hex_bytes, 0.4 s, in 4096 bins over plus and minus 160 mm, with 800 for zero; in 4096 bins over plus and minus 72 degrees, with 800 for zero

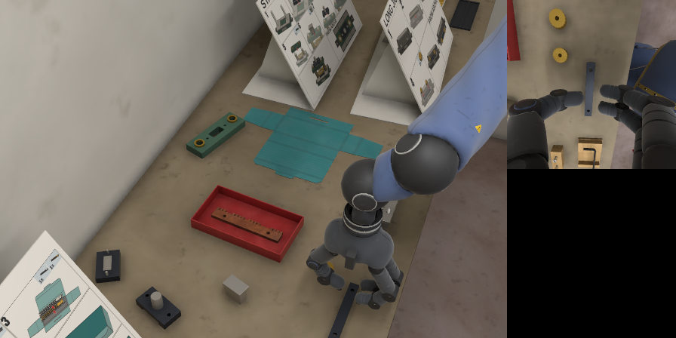R 158 932 664, 0 100 1, 91 0 -41, 23, tips 0 -24 159, 15 22 160, -15 22 160. Base. Camera 987, -1 69 72, 100 1 0

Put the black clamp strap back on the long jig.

7647E79C0800800800D94800800800800800800800800800800800800
